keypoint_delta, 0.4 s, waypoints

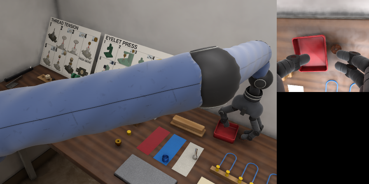R 399 721 730, -8 100 6, 78 10 -62, 58, tips 0 -41 166, 15 40 168, -15 40 168. Base. Camera 763, 0 58 81, 100 0 0

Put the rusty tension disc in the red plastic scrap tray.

R502512500496500503504500497t500499500i500500500m500500500 B500500500
